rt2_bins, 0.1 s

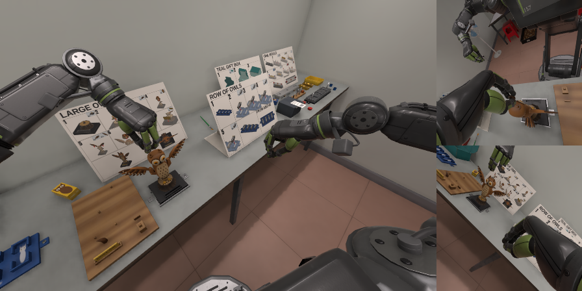R 347 -308 213, 15 12 -98, 79 58 19, 0, tips 15 42 124, 23 50 125, 6 50 125, -10 42 57, -22 41 52. L 479 37 246, 0 -1 -100, 66 75 -1, 4, tips 15 -38 124, 24 -55 125, 6 -58 125, -10 -43 56, -22 -41 51. Base. Camera 98 -33 552, 68 -27 -68, -37 -93 0

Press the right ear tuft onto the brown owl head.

0 136 141 118 129 125 130 238 128 126 128 128 129 128 128 130 128 128 128 129 128 128 128 132 128 124 128 127 127 255 128 128 128 128 128 128 128 128 128 128 128 128 128 128 128 128 128 128
